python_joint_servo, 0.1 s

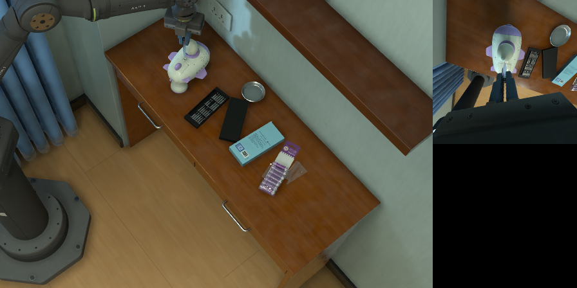R joints 60 51 50 0 78 -52, 370 -599 225, 0 0 -100, -14 -99 0, 7. Camera -712 -754 1701, 45 1 -89, 11 -99 4
arm.servo_j([1.042, 0.891, 0.881, 0.000, 1.370, -0.902])
arm.gripper.move(0.007)

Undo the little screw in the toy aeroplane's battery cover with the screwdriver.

arm.servo_j([1.042, 0.893, 0.883, 0.000, 1.366, -1.365])
arm.gripper.move(0.000)
